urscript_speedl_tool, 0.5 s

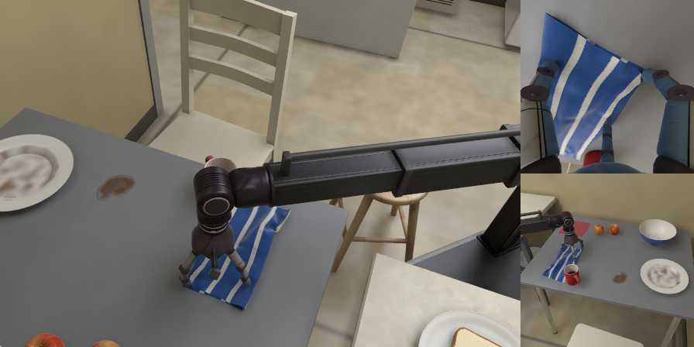R -62 875 523, -4 100 -3, -91 -2 41, 135, tips 0 -82 146, 55 31 147, -70 40 146. Camera 897, 4 73 68, 100 -5 0

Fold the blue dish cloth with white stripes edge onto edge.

speedl(in_tool([0.000, -0.001, -0.021, 0.00, 0.01, 0.00]), a=5)
rq_move(13)
set_thumb([0.000, 0.000, 0.000])
set_index([0.000, 0.000, 0.000])
set_middle([0.000, 0.000, 0.000])
